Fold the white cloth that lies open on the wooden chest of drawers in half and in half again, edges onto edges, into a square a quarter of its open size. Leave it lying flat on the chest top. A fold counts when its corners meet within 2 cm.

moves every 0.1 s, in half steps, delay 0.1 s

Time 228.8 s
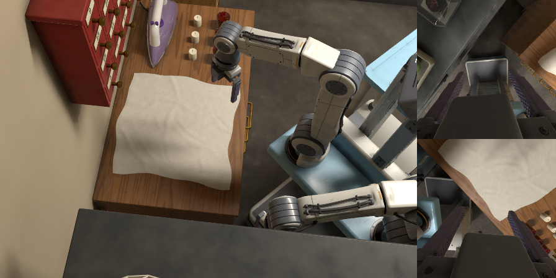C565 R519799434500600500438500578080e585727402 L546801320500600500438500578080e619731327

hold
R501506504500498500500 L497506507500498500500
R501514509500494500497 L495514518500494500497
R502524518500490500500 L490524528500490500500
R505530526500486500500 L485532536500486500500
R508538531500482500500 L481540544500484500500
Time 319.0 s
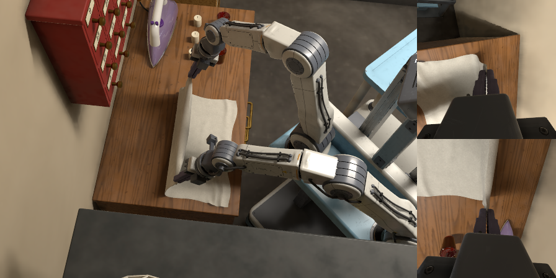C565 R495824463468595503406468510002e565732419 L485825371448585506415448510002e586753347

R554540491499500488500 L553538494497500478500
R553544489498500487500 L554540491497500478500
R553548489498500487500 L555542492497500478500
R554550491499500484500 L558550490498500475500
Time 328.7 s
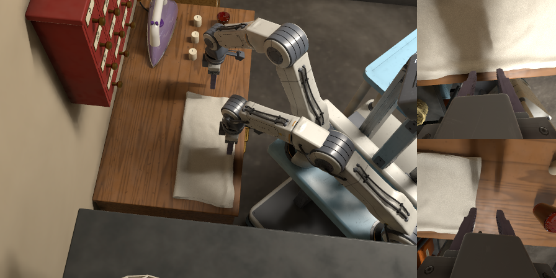C565 R513847472500600500511500599036e555739431 L526848410500600500511500599036e585767369

L502532513
L499534513
L501534512
L501532509
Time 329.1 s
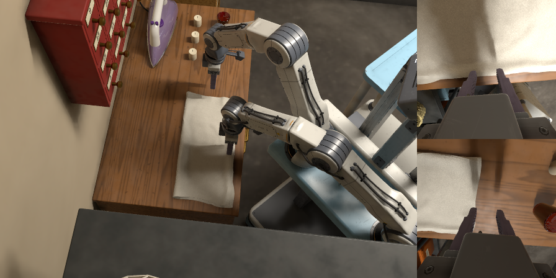C565 R513847472500600500511500599036e556739431 L526853412500600500511500599036e584770371

L502530506
L501524504
L501518502
L501514502
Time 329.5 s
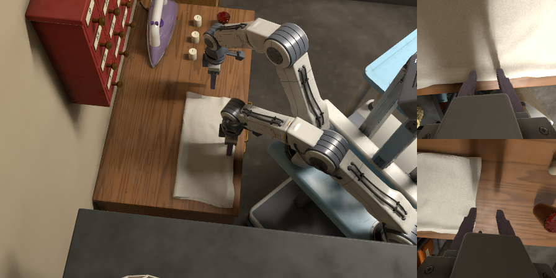C565 R513847472500600500511500599036e556739431 L527858413500600500511500599036e584772372

L501508502500500500497
L500504500500500500496
L500500500500500500509
hold
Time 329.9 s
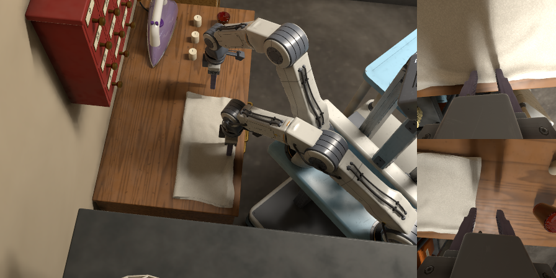C565 R513847472500600500511500599036e555739431 L527859413500600500511500599032e583773373

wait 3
L500502500
L500504500
L500506500
L500508500
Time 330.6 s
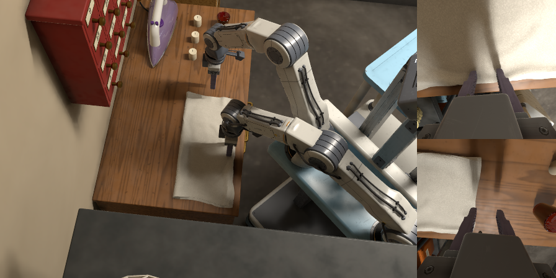C565 R513847472500600500511500599036e555739431 L527860413500600500511500599035e583773373

L502508499
L502508499
L500508500
L500508500
L502508499500500500490
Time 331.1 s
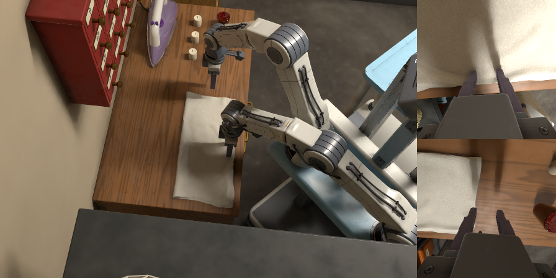C565 R513846472500600500511500599036e555739431 L527861413500600500511500599035e583773373

L502508499500500500490
hold
L500506500500500500503
L500506500500500500493
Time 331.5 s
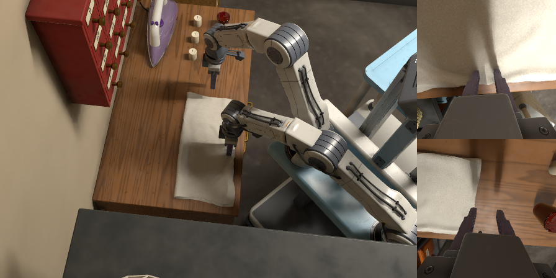C565 R513847472500600500511500599036e555739431 L527861413500600500511500599029e583773373

L502506499500500500490
L502506499500500500490
L502506499500500500503
L500508500500500500492
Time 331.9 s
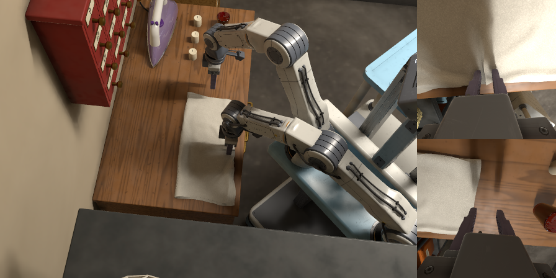C565 R513847472500600500511500599036e555739431 L527861413500600500511500599022e583773373

L502506499500500500490
L502506499500500500490
L503506501500500500503
L501508502500500500497
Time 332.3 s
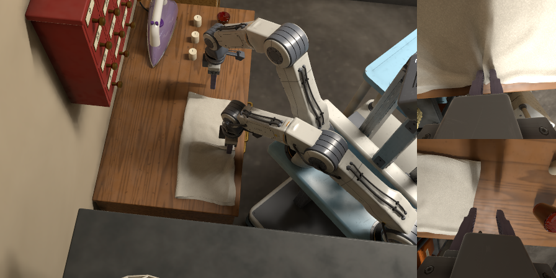C565 R513847472500600500511500599036e555739431 L527861413499600500511500599012e583773373

L500506500
hold
hold
L502508499
hold
hold
L500506500
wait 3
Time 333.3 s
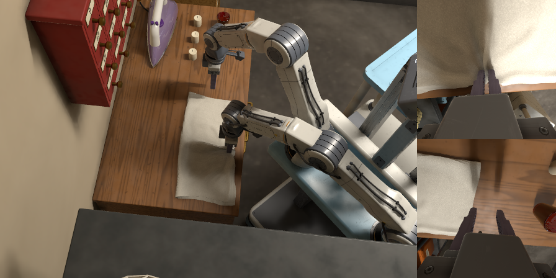C565 R513847472500600500511500599036e555739431 L527861413500600500511500599006e583773373

hold
hold
L502508499
hold
hold
L500506500
hold
hold
hold
hold
L502508499
hold
L502506499
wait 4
L500508500
hold
hold
L502506499
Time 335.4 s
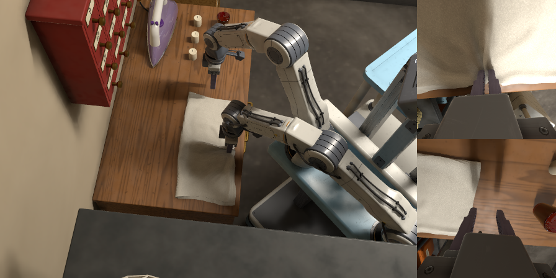C565 R513846472500600500511500599036e555739431 L527861413499600500511500599006e583773373

hold
hold
hold
hold
L500508500
hold
hold
L502506499
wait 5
L500508500
hold
hold
L502506499
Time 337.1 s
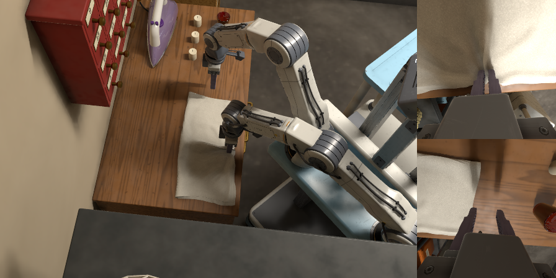C565 R513846472500600500511500599036e555739431 L527861413499600500511500599006e583773373

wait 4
L500508500
hold
hold
L502506499
hold
hold
hold
R499500498 L500506500504500499500
R495500496 L499504498509500499500
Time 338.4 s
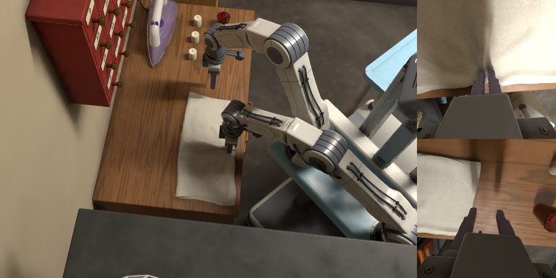C565 R513847472500600500511500599036e555739431 L527861413499600500511500599006e583773373

R493500493 L499502498512500499500
R492500491 L501502497514500500495
R490498488 L502500499517500501500
R489498483 L502500499519500500500
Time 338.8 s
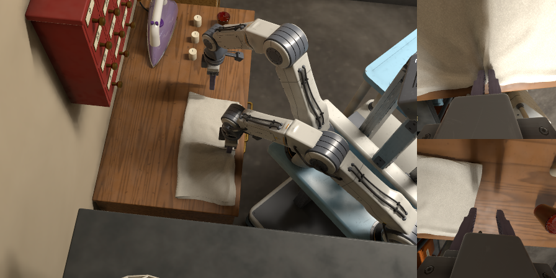C565 R512847471500600500511500599036e555739431 L526861413500600506511494599003e583771371

R487498480 L502500499521500498500
R485498474 L500498500523500499500
R482498469 L499498498524500501500
R478498464 L499498498524500501500
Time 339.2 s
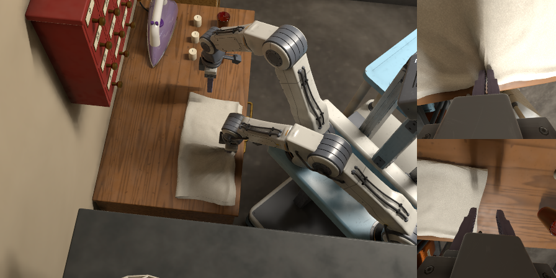C565 R510846468500600500511500599036e554738429 L527860413500598518511483598003e583767367

R475502459 L501498497524500501500
R472504454 L501498497526500500500
R469504442 L502498499528500498500
R464504431 L500498500528500498500
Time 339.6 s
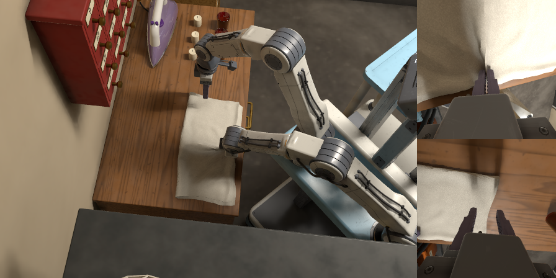C565 R506846461500600500511500599036e553738426 L527860413499595532511468594003e583763362

R461504420 L500496500527500501500
R460504414 L499496498527500501500
R461502413 L499498498523500502500
R462502417 L499498498519500500500
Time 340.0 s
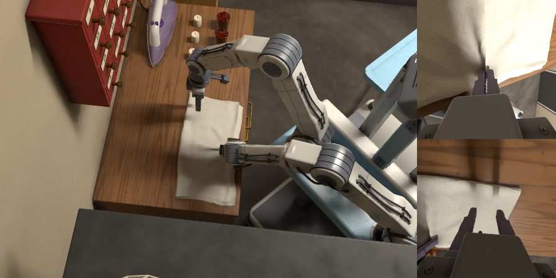C565 R499847448500600500511500599036e550738421 L527859413499588547511454588003e582762358

R468502426 L500498500514500500500
R473502434 L500500500510500501500
R476506442 L500500500508500502500
R477508448 L501500502506500501500
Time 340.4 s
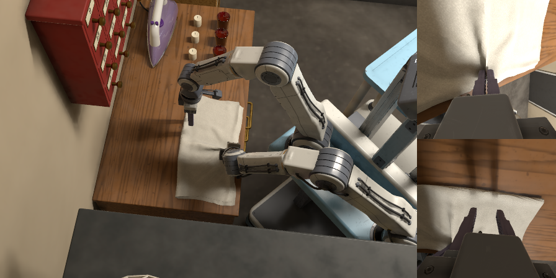C565 R494848435500600500511500599036e548738415 L526859412499583555511445583003e581762355

R480512451 L500498500506500501500
R483512456
R486512461 L500498500504500499500
R488512464
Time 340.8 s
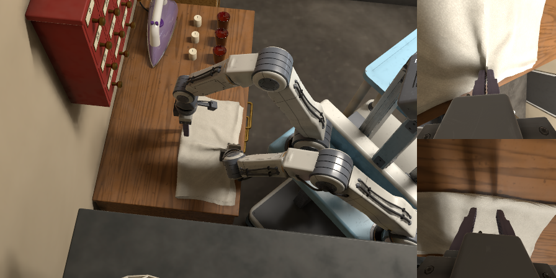C565 R490849426500600500511500599036e545739412 L527859412499582558511443581003e581762354

R491510468 L501500502503500501500
R493510471
R495508477
R496508483 L500500500
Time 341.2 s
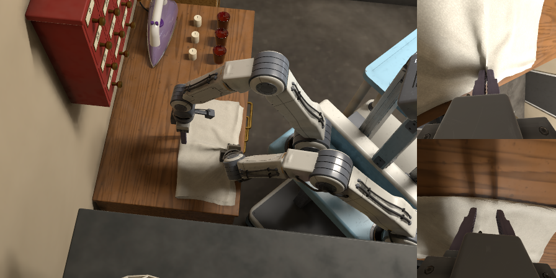C565 R488851420500600500511500599036e543739410 L527859413498581559511442580003e581762354

hold
hold
hold
hold
R502498506500500500504
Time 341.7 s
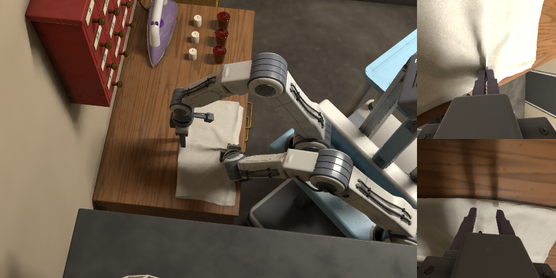C565 R488852418500600500511500599036e542740409 L527859413498581559512442580003e581762354

R503494512500500500503
R507490522
R509488528
R512486533 L500500500497500499500
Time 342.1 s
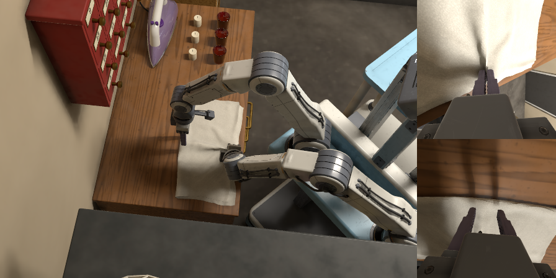C565 R488851420500600500511500599039e543740410 L527859413498581559512442580003e581762354

R515484538500500500506
R519484543 L499498503496500501500
R522486548500500500504 L499498503494500499500
R525490553 L501498502494500499500
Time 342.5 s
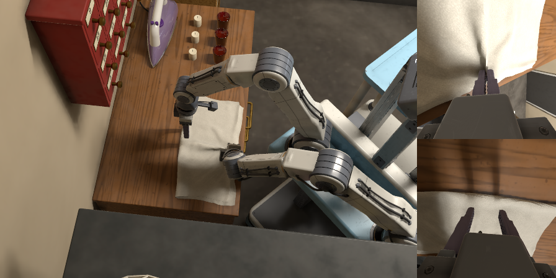C565 R491849427500600500511500599049e546738412 L526859413498582557511443581003e581762354

R528492556500500500504 L501500502493500500500
R528496561 L502500499490500499500
R529498565502500499506 L500500500488500501500
R533500572 L500500500484500498500
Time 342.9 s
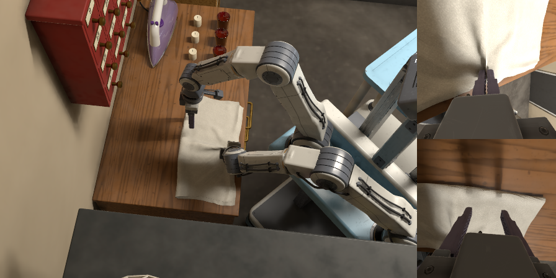C565 R496847437499600499511501599059e549737416 L527859413499585553511447584003e582761356

R541498576502500499506 L501502502482500498500
R547498579 L503502501476500499500
R552498578500500500505 L503502501474500500500
R549500573 L502500499472500502500
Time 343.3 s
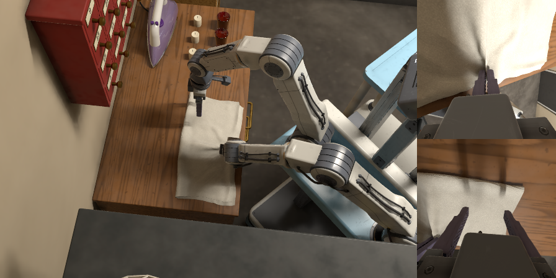C565 R502847450500600500511500599070e551737421 L527859413500590543511457590003e583762358

R544502567500500500503 L500502500471500500500
R536504555 L500502500471500500500
R531506547502500499503 L498502501474500500500
R527506537 L497502499474500500500
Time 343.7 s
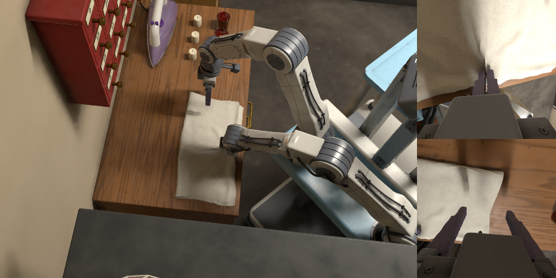C565 R510848461500600499511501599076e555737426 L527859413500596527511473596003e584764363

R524504532 L499504498476500499500
R520502527 L500504500476500499500
R518502524500500500503 L501504502478500500500
R517502518 L500502500479500502500
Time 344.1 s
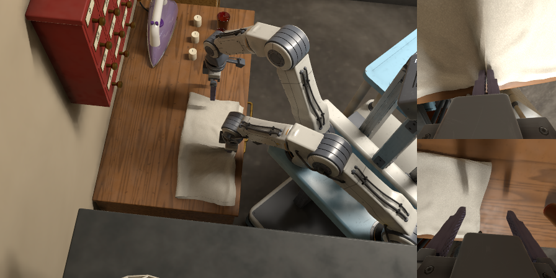C565 R514848467500600500511500599079e556738429 L527860413500599513511487599003e584767368

R513502513 L500502500481500500500
R511502509 L498500501484500501500
R510500508 L498502501488500501500
L500500500493500500500
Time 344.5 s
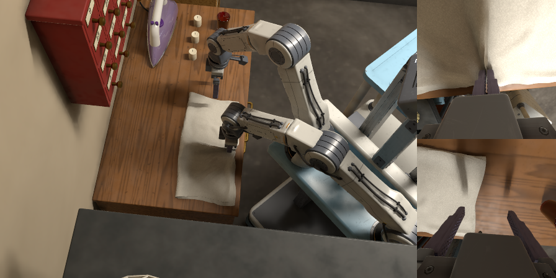C565 R516849469500600500511500599079e557738430 L527860413500600502511498599003e583772371

hold
R502500499 L500500500
hold
hold
hold
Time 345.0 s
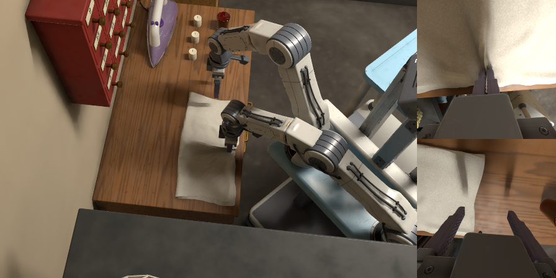C565 R517849470500600500511500599079e557738430 L527860413500600500511500599003e583773373

hold
L500502500
L500504500
L500506500
L500506500
L500506500
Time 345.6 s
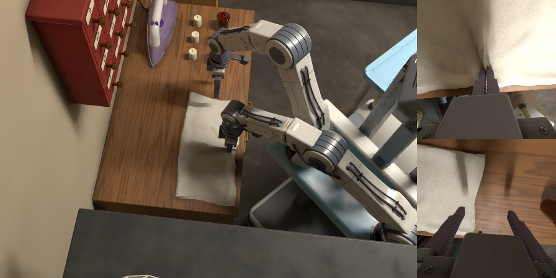C565 R517849470500600500511500599079e557738430 L526861413500600500511500599003e583773373

L500506500500500500514
L500506500500500500506
hold
L500502500
L500500500500500500508
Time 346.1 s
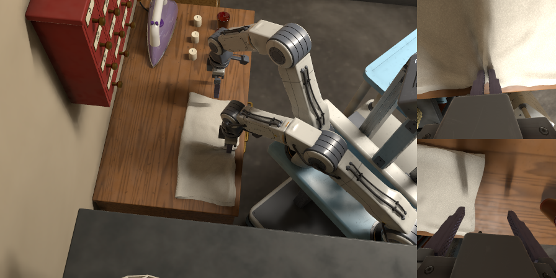C565 R517849470500600500511500599079e557738430 L526861413500600500511500599008e583774373

L500502500
hold
hold
L500504500500500500509
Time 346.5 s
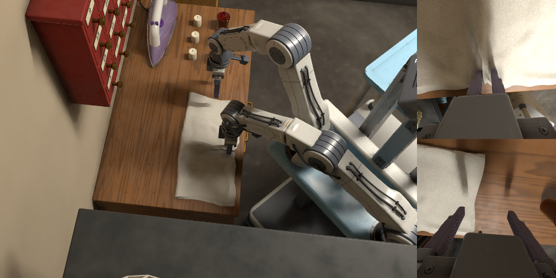C565 R517849470500600500511500599079e557738430 L526861413500600500511500599015e583774373

hold
hold
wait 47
L501506497500500500508
hold
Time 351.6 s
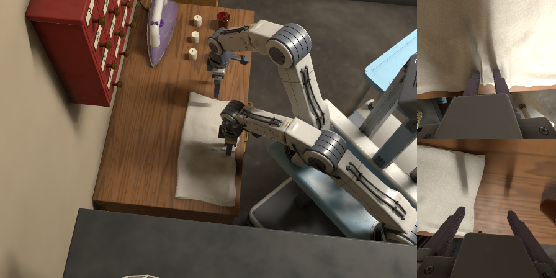C565 R517849470500600500511500599079e557738430 L526861413500600500511500599024e583774373

L501504497
L499500498
L499498498500500500508
L500500500
